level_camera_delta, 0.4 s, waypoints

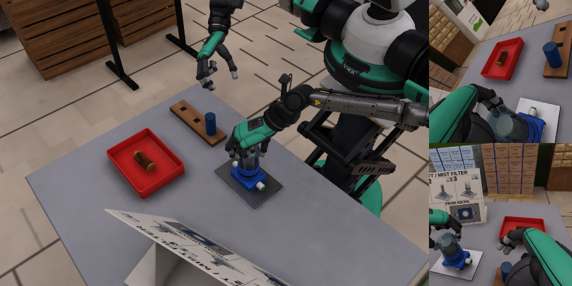R -5 616 795, 37 77 -53, -82 0 -57, 65, tips 15 7 124, 24 86 125, 6 87 125, -9 40 66, -21 39 60. L 56 690 586, 0 100 -1, 100 0 -4, 47, tips 16 -13 124, 25 -76 125, 6 -74 125, -10 -43 56, -22 -42 51. Base. Camera 809, -3 74 67, 100 5 0

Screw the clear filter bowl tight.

R500500501500500500501t500499500i500500500m500500500r500500499l500500500 L500501502501535500485t506454485i497524494m499523492r500500500l500500500 B500500500
